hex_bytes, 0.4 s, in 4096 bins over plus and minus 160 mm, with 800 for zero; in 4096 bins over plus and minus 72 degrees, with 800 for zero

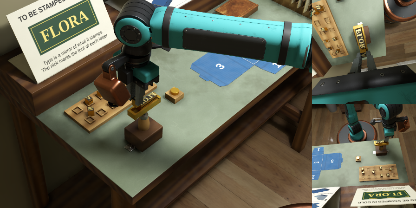R -22 885 938, 0 100 0, 72 0 -69, 16. Base. Camera 1059, 2 69 72, 100 -3 0

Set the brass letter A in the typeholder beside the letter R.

80A7FC8C3800800800FFF800800800
